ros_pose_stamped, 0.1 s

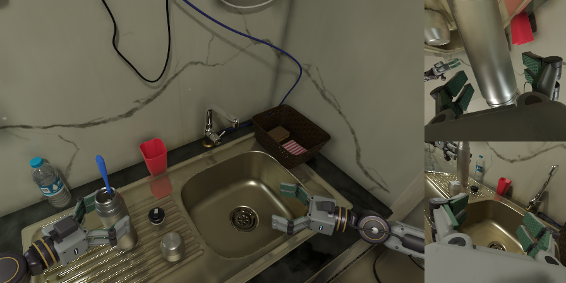R 504 271 105, 14 98 -15, 99 -14 1, 104. L 344 682 160, 88 -42 -20, 43 90 -1, 104. Camera 56 362 737, 71 17 -69, 24 -97 1
right_pose: {position: {x: 0.5037, y: 0.2714, z: 0.1049}, orientation: {x: -0.572, y: -0.500, z: -0.493, w: 0.424}}
right_gripper: {position: 0.1036}
left_pose: {position: {x: 0.3436, y: 0.6820, z: 0.1601}, orientation: {x: 0.168, y: 0.755, z: -0.143, w: 0.618}}
left_gripper: {position: 0.1043}

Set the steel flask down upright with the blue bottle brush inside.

right_pose: {position: {x: 0.5036, y: 0.2715, z: 0.1049}, orientation: {x: -0.572, y: -0.500, z: -0.493, w: 0.424}}
left_pose: {position: {x: 0.3351, y: 0.6859, z: 0.1621}, orientation: {x: 0.168, y: 0.755, z: -0.143, w: 0.618}}
